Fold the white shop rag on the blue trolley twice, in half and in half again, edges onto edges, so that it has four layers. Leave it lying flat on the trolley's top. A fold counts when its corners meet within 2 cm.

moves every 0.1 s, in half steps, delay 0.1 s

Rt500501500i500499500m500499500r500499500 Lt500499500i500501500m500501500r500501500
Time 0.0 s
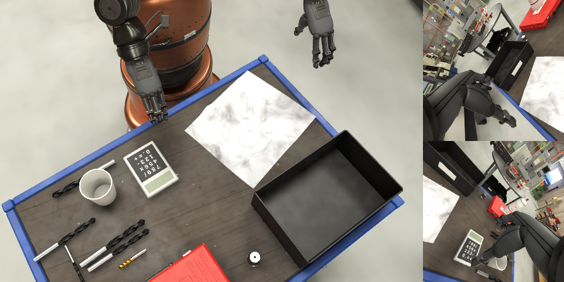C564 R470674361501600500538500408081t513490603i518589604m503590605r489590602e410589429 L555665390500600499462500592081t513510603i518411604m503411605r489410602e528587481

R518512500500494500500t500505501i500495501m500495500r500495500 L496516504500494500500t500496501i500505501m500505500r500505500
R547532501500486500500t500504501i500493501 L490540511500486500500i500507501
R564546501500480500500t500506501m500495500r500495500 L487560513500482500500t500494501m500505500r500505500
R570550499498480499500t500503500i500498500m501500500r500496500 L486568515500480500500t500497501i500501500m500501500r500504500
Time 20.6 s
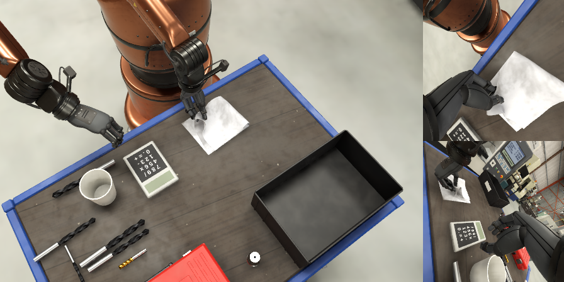C564 R441696350516598493592482465028t513519605i518559605m503560605r490560602e365630417 L493725380536574443549433443000t512470605i518459605m502458606r490462602e447642445

L493498496e494508504
hold
L500500500
hold
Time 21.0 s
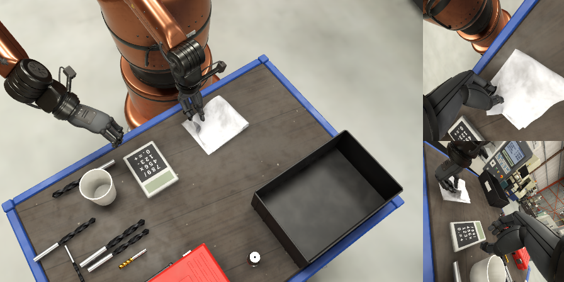C564 R441696350516598493592482465028t513519605i518559605m503560605r490560602e365630417 L492725379536574443549433443000t512470605i518459605m502458606r490462602e446643446

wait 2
L503496499i497524486
L504492496t505468483i498516491m502508495r499495500
L505492494t502489495i500498499m501494499r499488501
L504492496t500507500i500484501m501489499r500481500
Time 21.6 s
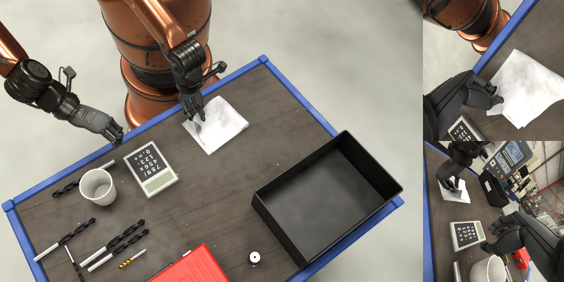C564 R441696350516598493592482465028t513519605i518559605m503560605r490560602e365630417 L492724378536574443549433443000t512470605i518459605m503457606r489460602e447643445

L496492507t500512500i500482501m501484500r500483500
L487494518t500515501i499483500m501486500r501489499
L480494526t500508500i500493499m500492500
L480490528m500498500
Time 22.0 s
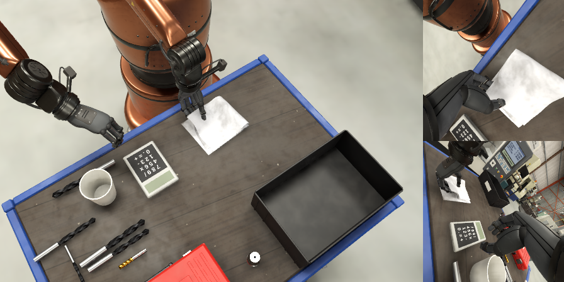C564 R441696350516598493592482465028t513519605i518559605m503560605r490560602e365630417 L490723381536574443548433443029t512481604i517440605m504440605r489441602e444641447

L480480528i500501500r500499500
L480470526
L485458522
L491454513t500499500
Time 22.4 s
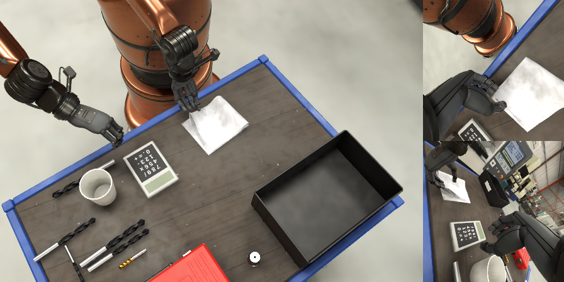C564 R441696350516598493592482465028t513519605i518559605m503560605r490560602e365630417 L487718386536574443549433443028t513481604i517440605m504440605r490441602e440636453

L497470505
L499488502
hold
hold
